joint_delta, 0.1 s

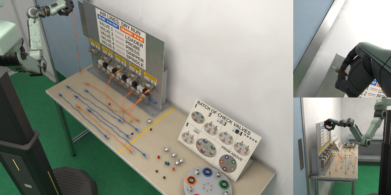R joints -21 37 103 -67 -79 47, 769 24 528, 60 -45 -67, 38 -57 73, 0, tips 23 42 129, 25 67 131, 8 54 75, -14 52 67. Torso joints 792. Base. Camera -844 -903 1464, 69 18 -70, 25 -97 0

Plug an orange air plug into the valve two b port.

R512469547494448490500t501516493i504482488m500500500r500500500 B500500500
